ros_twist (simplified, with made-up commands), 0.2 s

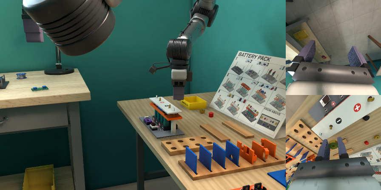R 171 -225 145, 0 0 -100, 10 -99 0, 25. L 442 193 394, 0 0 -100, 0 100 0, 94. Base. Camera 56 836 439, 22 -94 -26, -97 -23 -1

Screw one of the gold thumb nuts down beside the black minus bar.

right_twist: {linear: {x: 0.049, y: 0.128, z: 0.014}, angular: {x: 0.01, y: -0.02, z: 0.53}}
right_gripper: {position: 0.015}
left_twist: {linear: {x: 0.000, y: 0.000, z: 0.000}, angular: {x: 0.00, y: 0.00, z: 0.00}}
left_gripper: {position: 0.094}
cmd_vel: {linear: {x: 0.000, y: 0.000}, angular: {z: 0.00}}
